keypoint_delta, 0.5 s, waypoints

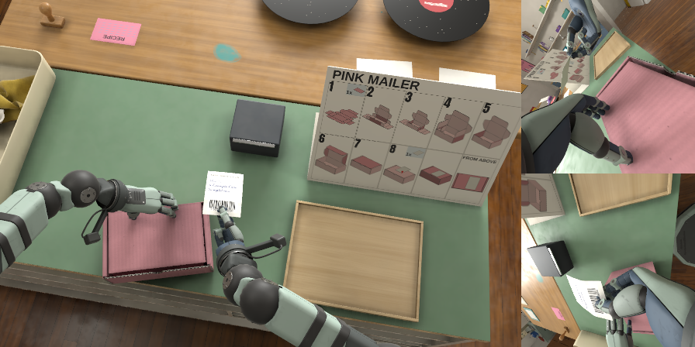R -70 927 300, -35 7 94, 2 100 -7, 0, tips 13 32 104, 20 42 105, 5 41 106, -8 36 48. L -230 1018 323, 1 100 1, -99 2 -15, 74, tips 8 3 104, 17 -83 105, 3 -83 105, -10 -83 102. Base. Camera 1100, 1 92 38, 100 -1 0

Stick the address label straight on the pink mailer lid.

R500500500t499508497i499497498m500497498r500500500 L502499486501499500493501498t504500501i501500500m501503501r500499500 B500500500
